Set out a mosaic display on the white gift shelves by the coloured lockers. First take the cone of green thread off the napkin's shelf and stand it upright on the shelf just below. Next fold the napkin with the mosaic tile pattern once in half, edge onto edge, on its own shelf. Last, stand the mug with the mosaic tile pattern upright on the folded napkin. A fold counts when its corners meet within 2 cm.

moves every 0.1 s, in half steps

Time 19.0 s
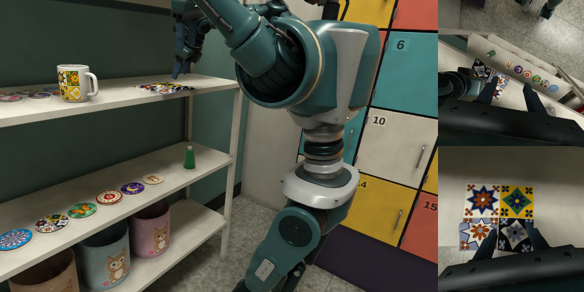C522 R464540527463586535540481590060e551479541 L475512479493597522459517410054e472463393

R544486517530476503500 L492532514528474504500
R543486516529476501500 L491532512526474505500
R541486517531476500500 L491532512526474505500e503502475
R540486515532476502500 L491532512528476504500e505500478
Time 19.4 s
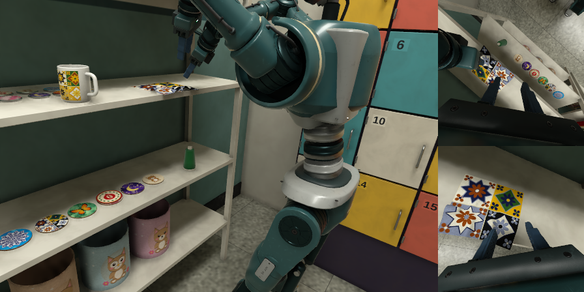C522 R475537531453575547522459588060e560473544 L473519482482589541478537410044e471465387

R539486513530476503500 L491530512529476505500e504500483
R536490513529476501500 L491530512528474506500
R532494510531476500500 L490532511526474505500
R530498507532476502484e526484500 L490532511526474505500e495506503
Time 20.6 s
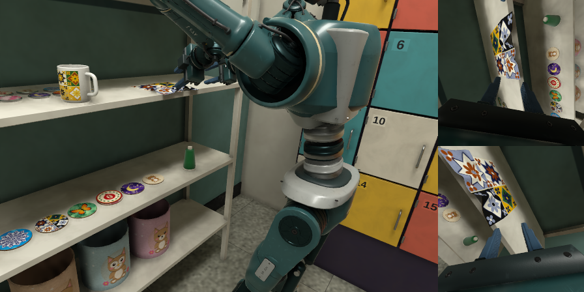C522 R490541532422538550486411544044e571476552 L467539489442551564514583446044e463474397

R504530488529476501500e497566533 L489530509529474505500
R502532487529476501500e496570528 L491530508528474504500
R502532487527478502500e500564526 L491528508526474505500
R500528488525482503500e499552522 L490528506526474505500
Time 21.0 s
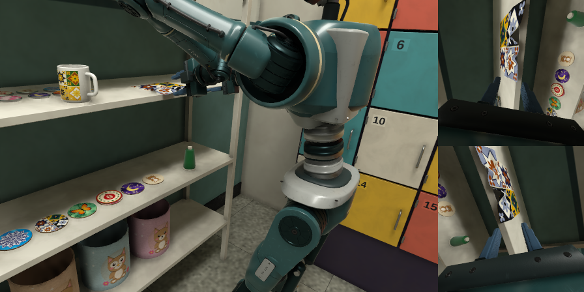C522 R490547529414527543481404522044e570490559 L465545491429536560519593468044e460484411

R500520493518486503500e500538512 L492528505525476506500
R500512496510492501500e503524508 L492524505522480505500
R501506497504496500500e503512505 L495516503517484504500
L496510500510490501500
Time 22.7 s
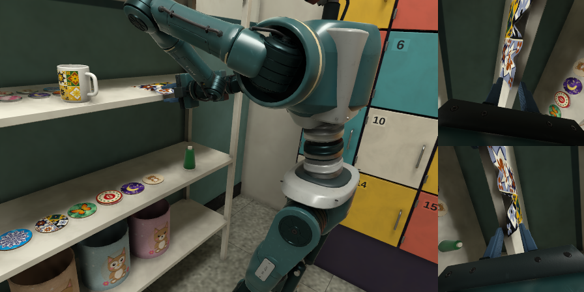C522 R481552529414524545481403515034e564501559 L456552496419524554520597486034e461490425

R500500500500500500466 L500500500500500500466
L500500500
hold
R500500500
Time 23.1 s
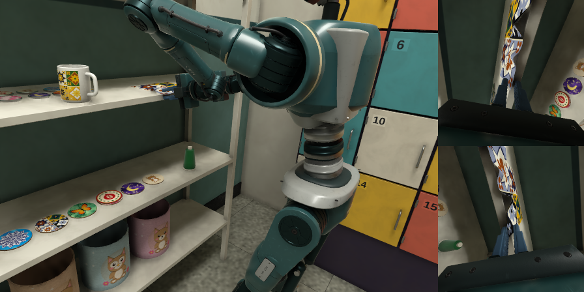C522 R481553529414524545481403515008e564501559 L456552496419524554520597486011e461490425

hold
hold
hold
hold
hold
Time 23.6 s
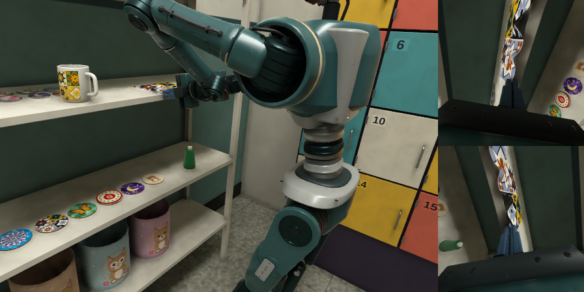C522 R481553529414524545481403515002e564501559 L456552496419524554519597486002e461490425

R500496504499496498500 L500496500499500498500
R501490509496494498500 L498492501497500495500
R504484514492490495500 L498486501494500494500
R505478516491488494500 L498482501493500493500
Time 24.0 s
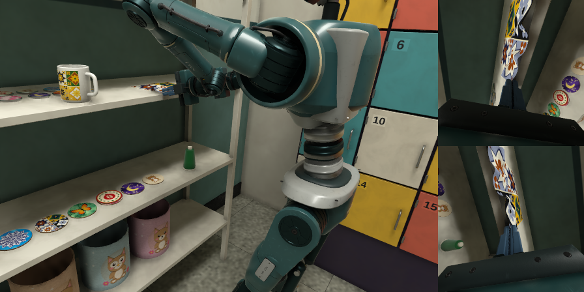C522 R482550531412528539477404517002e569499561 L455550496420528553523596483002e461488423

R507482515492488495500 L498484501495500492500
R504488507493490497500 L498488501497500495500
R502494503 L500494500
L500496500499500498500
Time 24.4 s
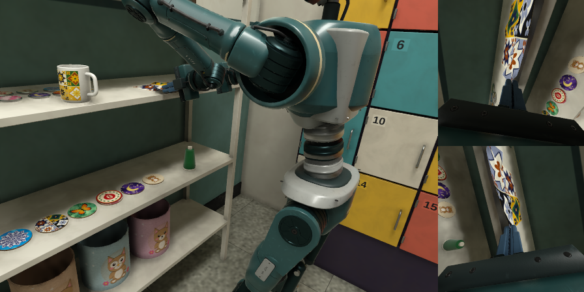C522 R482548533411531533474405519002e577496563 L455548496421532553526595481002e461486420

hold
hold
hold
hold
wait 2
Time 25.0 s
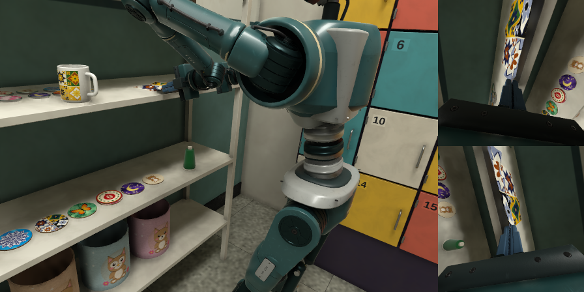C522 R482548533411531533474405519002e577496563 L455548496421533552526594481002e461485420

hold
hold
hold
hold
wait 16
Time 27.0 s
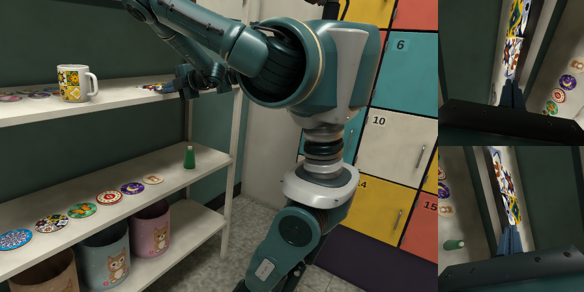C522 R482548533411531533474405519002e577496563 L455548496421533552526594481002e461485420

hold
hold
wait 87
R498494501497500495500 L498496501498500497500
R495488503494500490500 L495488503493500493500
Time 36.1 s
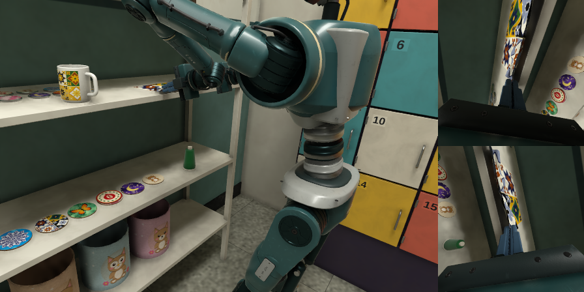C522 R482548533411531533474405520002e577495563 L455548496421533552527594480002e461485420

R492478505490500485500 L492480505489498486500
R487472510486500481500 L488474507486498481500
R482466516482498476500 L482468513482500476500
R477464519480498472500e515430474 L477464519480500472500
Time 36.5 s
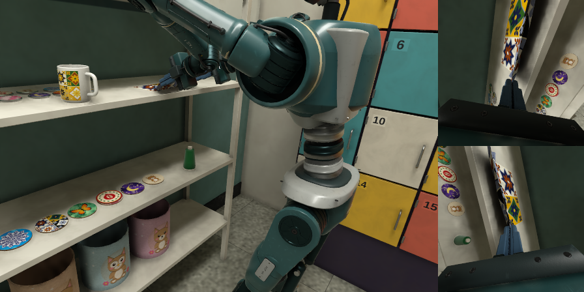C522 R479542535417547529461413529002e580486561 L452543498427549547539587471002e462479414

R469464522479498470500e503436470 L470466523479498470500
R465468524480498472500e493462478 L469470526480498472500
R463476528480498472500e482478483 L467478530481498474500
R461484532480498472500 L465484531481498474500
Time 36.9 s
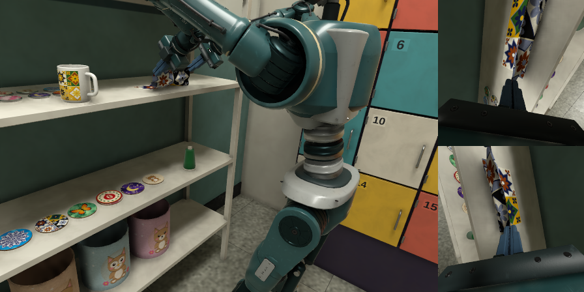C522 R472535541428567520444428540002e579476555 L446536503438569537557572460001e464475413

R458490531480498475500 L461492532482498476500
R458498531484498477500 L461496532486498478500
R460506530485498479500 L462502530487498480500
R460510530486496481500 L462508530487498482500
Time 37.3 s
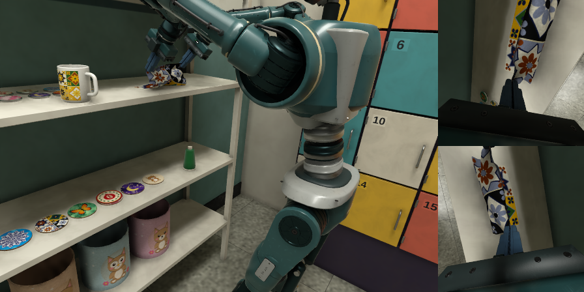C522 R463534547441580509432444547002e569480554 L437535510451583527569556453001e464479421

R461518529488496481500 L463516528487500482500
R463524528489498483500 L466520526489500483500
R468528525489500483500 L470526523490498485500
R473532521492498486500 L475530520492498486500
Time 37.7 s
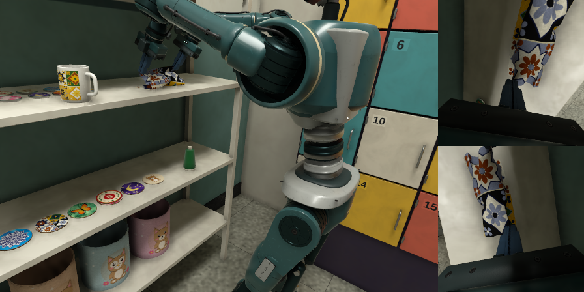C522 R456538553450587501425456550002e557488551 L431539515461590520575543450001e465486432

R478538518493498488500e456532478 L480534517493498488500
R481540514495500492500e461530479 L482536513495498492500
R486536508497500495500e475524487 L488534507
R494532506 L493528504
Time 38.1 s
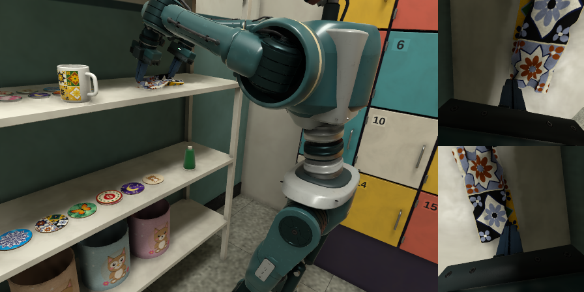C522 R451547556458591496421466551002e549495547 L427547518469594515579534449001e467493439

R498522504 L497518502500500500500
R499514503 L498514501
hold
R500502500 L500502500
